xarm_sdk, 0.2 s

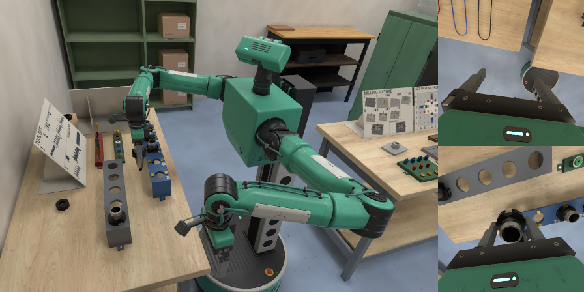R 551 -49 237, 0 0 -100, -10 -100 0, 63. L 438 548 305, 0 0 -100, 0 -100 0, 110. Base. Camera 640 979 960, -33 -76 -56, -94 34 9
right.set_servo_cartesian([551.3, -48.6, 236.5, -179.8, 0.3, -5.7])
right.set_gripper_position(484)
left.set_servo_cartesian([437.5, 548.2, 305.4, 179.9, 0.1, 0.0])
left.set_gripper_position(850)
base.move(0.0, 0.0, 0.0)

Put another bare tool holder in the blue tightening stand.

right.set_servo_cartesian([516.0, -89.9, 240.6, -179.8, 0.2, -3.6])
right.set_gripper_position(407)
left.set_servo_cartesian([437.1, 548.0, 305.9, 180.0, 0.0, 0.0])
